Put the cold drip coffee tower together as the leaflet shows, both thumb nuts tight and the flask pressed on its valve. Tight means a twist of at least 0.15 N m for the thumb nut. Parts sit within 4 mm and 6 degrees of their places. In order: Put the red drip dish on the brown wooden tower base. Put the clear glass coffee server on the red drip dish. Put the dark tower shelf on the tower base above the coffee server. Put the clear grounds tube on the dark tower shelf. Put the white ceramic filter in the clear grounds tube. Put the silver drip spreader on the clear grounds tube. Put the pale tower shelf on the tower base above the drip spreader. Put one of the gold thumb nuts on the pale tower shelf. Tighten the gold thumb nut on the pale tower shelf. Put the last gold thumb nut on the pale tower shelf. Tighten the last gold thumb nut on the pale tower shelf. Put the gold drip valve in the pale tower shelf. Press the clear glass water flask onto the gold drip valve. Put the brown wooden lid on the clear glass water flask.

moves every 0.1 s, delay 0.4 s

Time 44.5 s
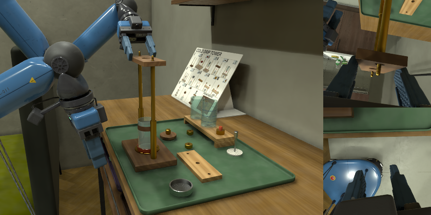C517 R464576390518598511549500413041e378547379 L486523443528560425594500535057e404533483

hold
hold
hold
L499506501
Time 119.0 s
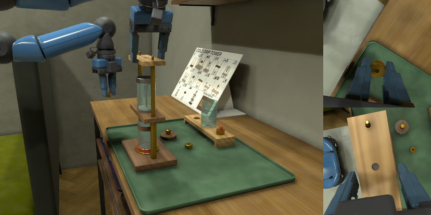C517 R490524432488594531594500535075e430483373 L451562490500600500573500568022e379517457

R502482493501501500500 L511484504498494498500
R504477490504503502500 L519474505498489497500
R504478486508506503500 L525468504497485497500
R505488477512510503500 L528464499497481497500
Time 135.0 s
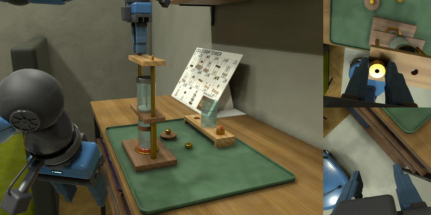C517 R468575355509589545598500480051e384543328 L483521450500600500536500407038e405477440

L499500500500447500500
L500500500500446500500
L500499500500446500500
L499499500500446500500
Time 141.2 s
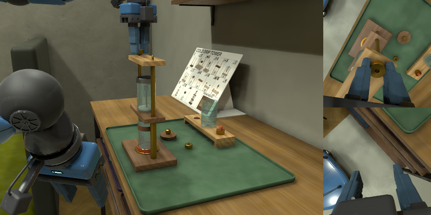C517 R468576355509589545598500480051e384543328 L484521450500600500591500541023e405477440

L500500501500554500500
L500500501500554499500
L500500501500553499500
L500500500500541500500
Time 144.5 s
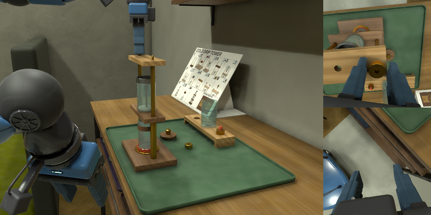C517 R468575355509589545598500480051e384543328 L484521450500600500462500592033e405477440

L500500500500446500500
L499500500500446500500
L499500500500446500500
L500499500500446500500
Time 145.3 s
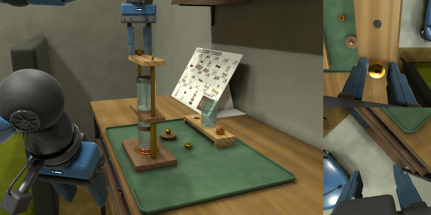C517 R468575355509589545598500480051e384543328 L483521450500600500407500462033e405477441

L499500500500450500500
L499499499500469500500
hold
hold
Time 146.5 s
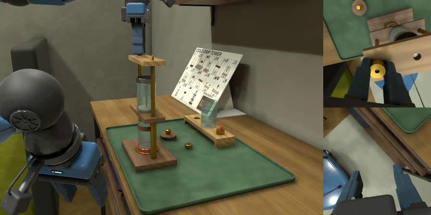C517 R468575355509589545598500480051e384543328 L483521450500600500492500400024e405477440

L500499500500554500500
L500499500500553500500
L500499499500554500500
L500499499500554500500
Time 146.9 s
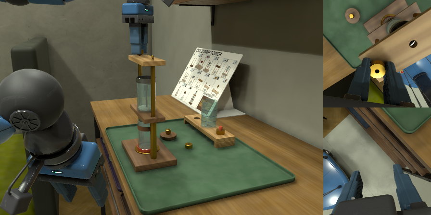C517 R468575355509589545598500480051e384543328 L483521450500600500440500420024e405477440

L500499499500554500500
L499499500500554500500
L499499500500554500500
L499499500500554500500
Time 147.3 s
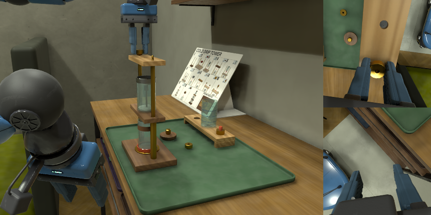C517 R468575355509589545598500480051e384543328 L483521450500600500401500490024e405477440

L499499500499554500500
L499499500499554500500
L499499500500554500500
L499499500500553500500
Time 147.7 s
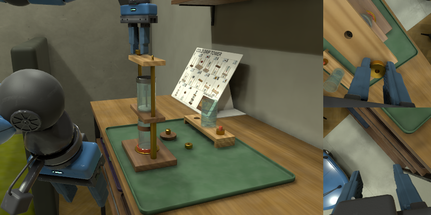C517 R468576355509589545598500480051e384543328 L484521450500600500426500567024e405477440

L499499500500553500500
L499499500500554500500
L499499500500554500500
L499499500500554500500
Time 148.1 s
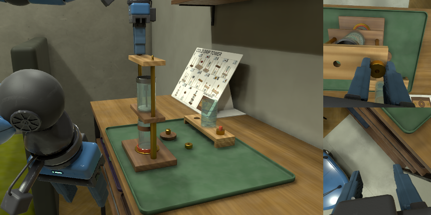C517 R468576355509589545598500480051e384543328 L484521450499600500510500600024e405477440

L499499500499554500500
L499499500499554500500
L499499500500554500500
L499499500500554500500
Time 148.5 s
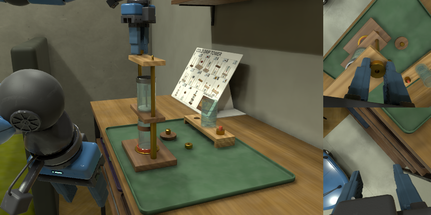C517 R468576355509589545598500480051e384543328 L483521450500600500580500560024e405477440

L500499500500554500500
L500499500500554500500
L500499500500554500500
L500499500500554500500
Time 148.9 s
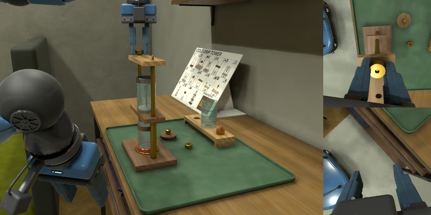C517 R468576355509589545598500480051e384543328 L483521450500600500598500481024e405477440

L500499500500550500500
L500499500500531500500
hold
hold
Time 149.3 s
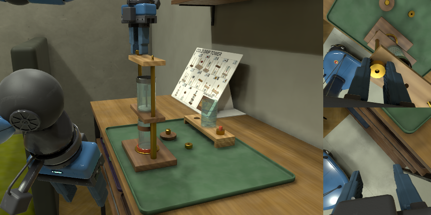C517 R468575355509589545598500480051e384543328 L483521450500600500552500415024e405477440

hold
L500499500500500500514
L500499500500500500510
hold
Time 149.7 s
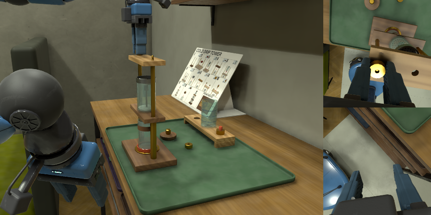C517 R468575355509589545598500480051e384543328 L483521450500600500536500407024e405477440

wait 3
L499500500500488500500
L499500500500466500500
L499500500500451500500
L499500500500446500500
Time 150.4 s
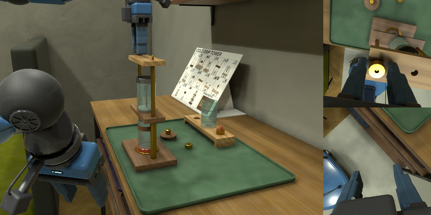C517 R468575355509589545598500480051e384543328 L484521450500600500537500407034e406476440

L500500500500446500500
L500499500500446500500
L499499500500446500500
L499500500500447500500
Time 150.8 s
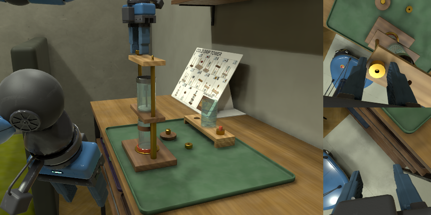C517 R468575355509589545598500480051e384543328 L483521450500600500580500440034e405477440

L499500500500447500500
L499500500500446500500
L500500500500446500500
L500500500500446500500
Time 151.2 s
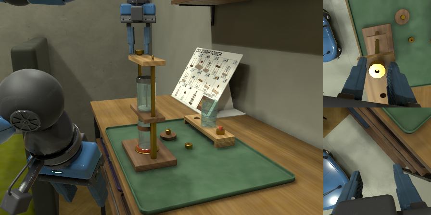C517 R468575355509589545598500480051e384543328 L483521450500600500598500519034e405477440

L500499500500447500500
L500499500500447500500
L500499500500446500500
L499499500500446500500
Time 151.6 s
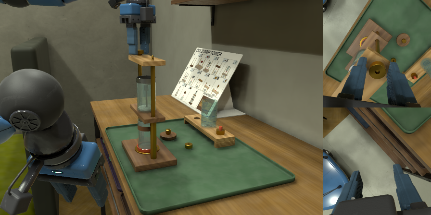C517 R468575355509589545598500480051e384543328 L483521450500600500542500591034e405478440

L499500500500447500500
L500500500500446500500
L500499500499446500500
L500499500500446500500
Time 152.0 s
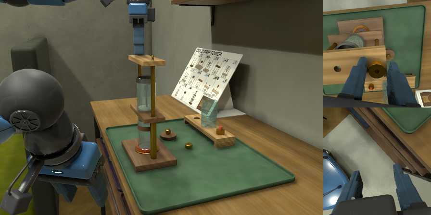C517 R468575355509589545598500480051e384543328 L483521450500600500462500592034e405477440

L500500500500446500500
L500499499500447500500
L499500500500446500500
L499500500500446500500
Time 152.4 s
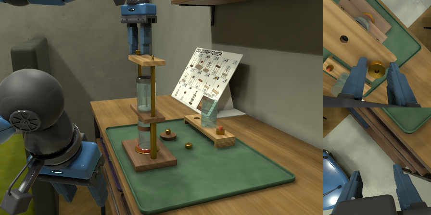C517 R468575355509589545598500480051e384543328 L483521450500600500410500544034e405477441

L500500500500447500500
L500499500500446500500
L500499500500446500500
L500500500500446500500
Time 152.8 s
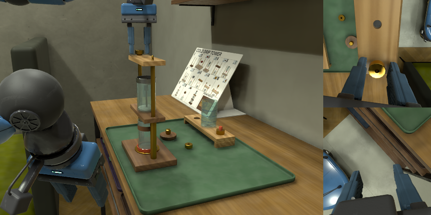C517 R468575355509589545598500480051e384543328 L483521450500600500407500463034e405477440

L499500500500459500500
L499500500500481500500
hold
L500499500
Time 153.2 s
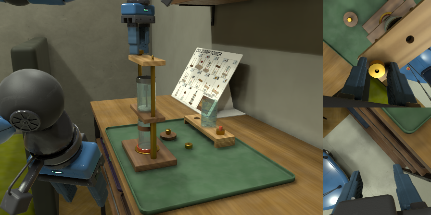C517 R468575355509589545598500480051e384543328 L483521450500600500475500403034e405477441

L500499500500500500467
hold
hold
hold
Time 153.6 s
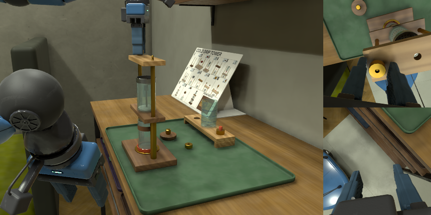C517 R468575355509589545598500480051e384543328 L483521450500600499492499400034e405477441

hold
hold
L499500500500513500500
L499500500500535500500
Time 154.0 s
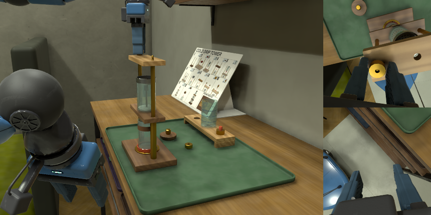C517 R468575355509589545598500480051e384543328 L483521450500600499492499400024e405477441

L499500500500549500500
L499500500500553500500
L499500500500554500500
L499500500500554499500
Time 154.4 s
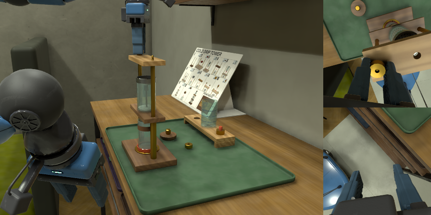C517 R468576355509589545598500480051e384543328 L483521450500600499467499406024e405477441

L499500500500554499500
L499500500500554500500
L500500500500554500500
L499500500500554500500
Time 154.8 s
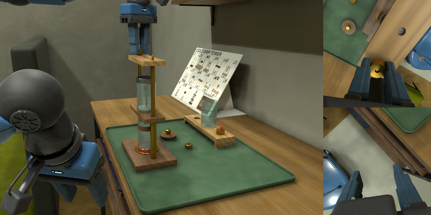C517 R468576355509589545598500480051e384543328 L483521450500600500413500451024e405477441

L499500500500554500500
L499500500500554500500
L499500500500554500500
L499500500500554500500
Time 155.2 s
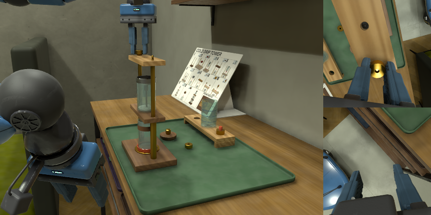C517 R468576355509589545598500480051e384543328 L483521450500600500409500541024e405477440

L499500500500554500500
L499500500500553500500
L499500500500554500500
L499500500499554500500
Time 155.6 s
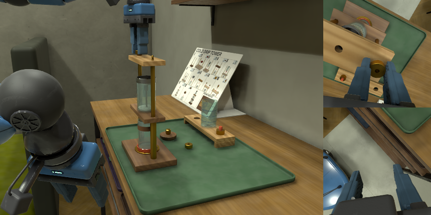C517 R468576355509589545598500480051e384543328 L484521450500600500469500595024e405477440

L499500500499554500500
L499500500500554500500
L499500500500554500500
L499500500500553500500
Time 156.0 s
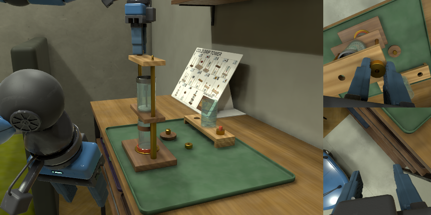C517 R468576355509589545598500480051e384543328 L484521450500600500550500587024e405477440

L499500500500554500500
L499500500500554500500
L499499500500483500500
hold
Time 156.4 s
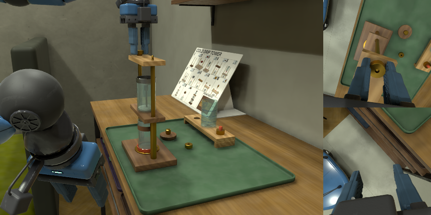C517 R468576355509589545598500480051e384543328 L483521450500600500597500522024e405477441

hold
hold
hold
L499499500500507500500
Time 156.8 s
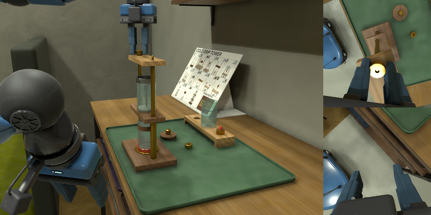C517 R468576355509589545598500480051e384543328 L483521450500600500600500506024e405477440

L499499500500514500500
L499499500500499500500
hold
L499499500500497500500
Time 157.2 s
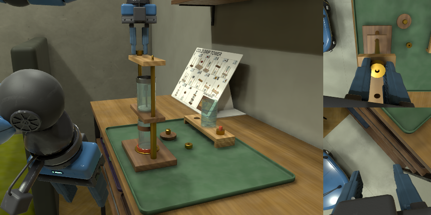C517 R468576355509589545598500480051e384543328 L483521450500600500599500513022e405477440

hold
hold
L499499500500499500514
hold
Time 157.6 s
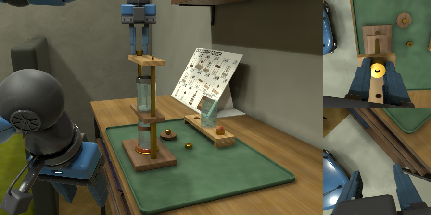C517 R468576355509589545598500480051e384543328 L483521450500600500599500513022e405477440

hold
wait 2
L500493500
L500483501
L500481504496493499500
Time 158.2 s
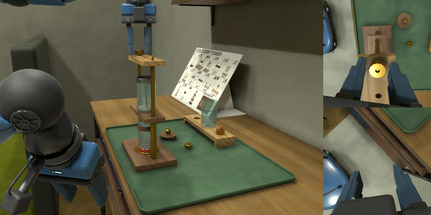C517 R468575355509589545598500480051e384543328 L483521450500600500599500514036e405477440

L500485508490483498540
L500493518487477496540
L501501527487476495540
L501510535488476495540
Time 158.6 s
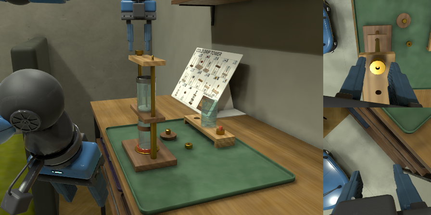C517 R468576354509589545598500480051e384543328 L483516451501600497598500518036e406475442

L500516540490476494538
L499521542493475494500
L498524543494474495500
L496527541496474495500
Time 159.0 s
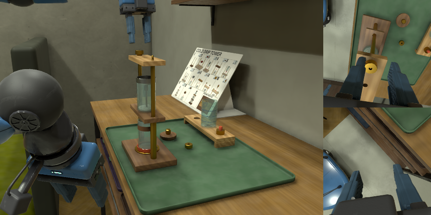C517 R468575355509589545598500480051e384543328 L484516462512597481585500552056e402479453

L495529539498474496500
L494528534499474498500
L492527530500473499500
L491527523500473500500
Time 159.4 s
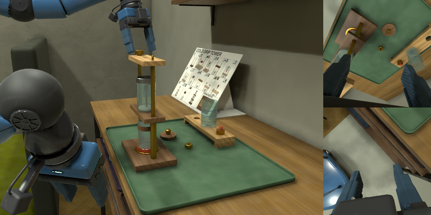C517 R468575355509589545598500480051e384543328 L483526481528594480558500581080e395491462

L490525518501473502500
L489523513501473503500
L488523509500474504500
L487522505500474505500
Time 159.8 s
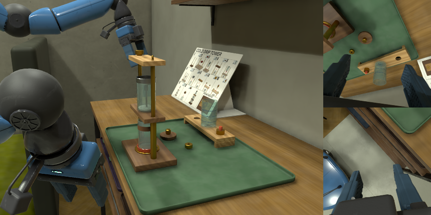C517 R468575355509589545598500480051e384543328 L480538493535593490525500597080e388502464

L486521502499474505500
L485519499498474506500
L485518497498474506500
L485518495497474506500
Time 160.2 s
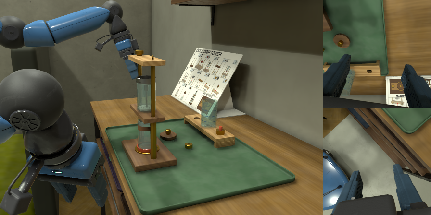C517 R468575355509589545598500480051e384543328 L475548499531595505484500599080e385508461

L483517493495474507500
L482516491495474506500
L482516489494474506500
L481516487493475506500
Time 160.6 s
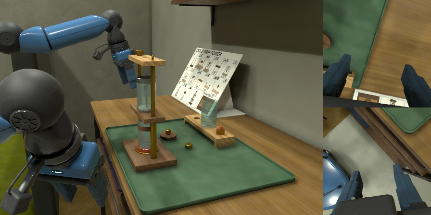C517 R468575355509589545598500480051e384543328 L468557498519597512446500584080e384511459

L481514486492475505500
L480513485491475504500
L479513484490475503500
L478512483489475503500
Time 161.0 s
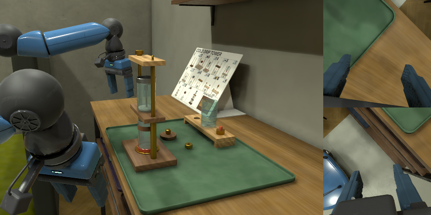C517 R468575355509589545598500480051e384543328 L459566493504600507415500552080e383513457

L477511482488476502500
L475510481488476501500
L473509481487476500500
L470506481486477498500
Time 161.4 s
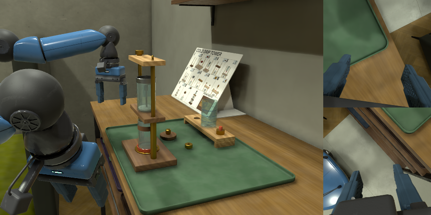C517 R468576355509589545598500480051e384543328 L450571485499600492401500516080e378519457

L468505481485478497500
L464503481485479496500
L460500481484479494500
L457497482483481492500
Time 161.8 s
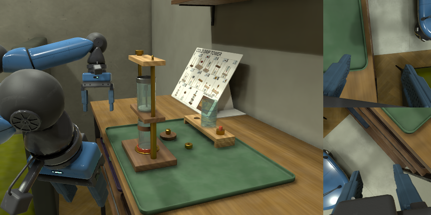C517 R468576355509589545598500480051e384543328 L440575478504597476401500483080e365530455

L455494483484483491500
L456492484485486491500
L458491486486488490500
L465492489489490491500
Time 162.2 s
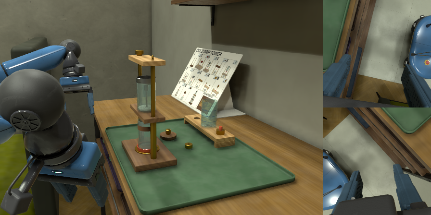C517 R468576355509589545598500480051e384543328 L424576469523588458412500452080e342542448

L474494492492493493500
L485496495495496496500
hold
hold
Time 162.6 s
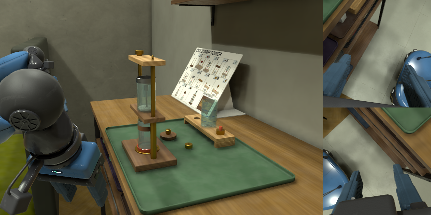C517 R467575355509589545598500480051e384543328 L403572462548571448426500433080e322547435

L500501501
hold
hold
B503499500
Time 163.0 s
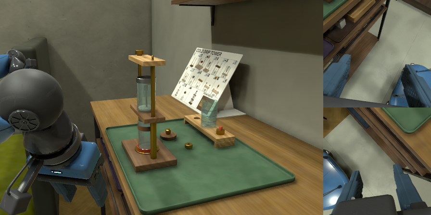C517 R468575354509589545598500480051e384543328 L399570461552567447429500430080e319548431

B508498500
B513497500
B517495500
B522494500
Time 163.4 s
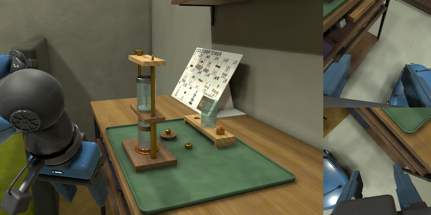C517 R468575355510589545598500480051e385543328 L399571461552567447428500430080e319548431

B526493500
B529492500
B531491500
B533491500
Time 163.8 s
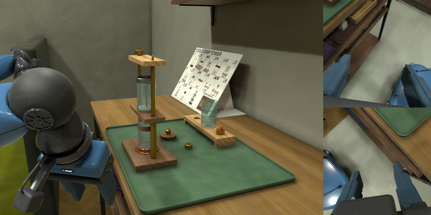C517 R476575355510589545598500480051e393543329 L407571462552567447428500430080e327548432

B536490499
B537490499
B537490500
B537490500
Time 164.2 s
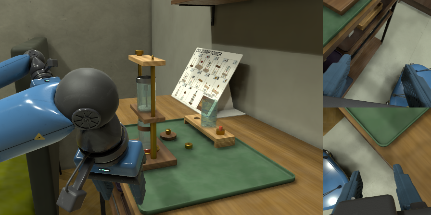C517 R488575356510589545598500480051e407543330 L419571463552567447428500430080e341548433

B537490500
B535490500
B533491500
B531491500
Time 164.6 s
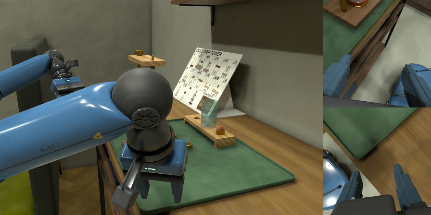C517 R507576358509589545598500479051e424543332 L439571464552567447428500430080e359548435

B528492500
B524494500
B520495500
B515495500
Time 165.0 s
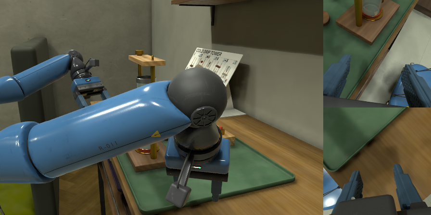C517 R521576359509589545598500479051e440543333 L453571465552567447428500430080e374548436

B510497500
B506499500
hold
L499499500
